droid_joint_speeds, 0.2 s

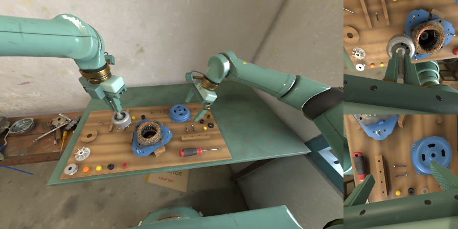R joints 86 42 -77 96 -112 95 -73, 512 -139 147, -5 38 -92, 99 11 -1, 110. L joints 129 35 -115 107 138 -92 70, 470 158 230, 1 0 -100, -37 -93 0, 11. Torso joints 290. Base. Camera 164 -8 523, 65 -7 -76, -11 -99 0

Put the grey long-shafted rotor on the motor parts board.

[0.03, -0.01, 0.01, 0.02, 0.00, 0.02, 0.03, 0.00, -0.10, 0.62, -0.04, 0.01, -0.17, -0.19, -0.76, 1.00, -0.011, 0.000, 0.000, 0.00]
